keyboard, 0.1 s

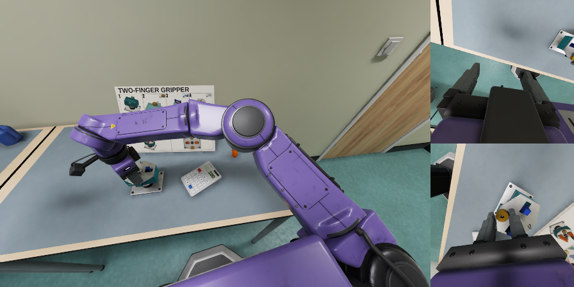R -271 438 239, 0 100 0, -72 0 69, 30. L -554 280 133, 0 100 0, 97 0 26, 94. Base. Head -15 48. Camera 1355, 0 74 67, 100 0 0

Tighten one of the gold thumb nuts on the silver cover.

R> q12
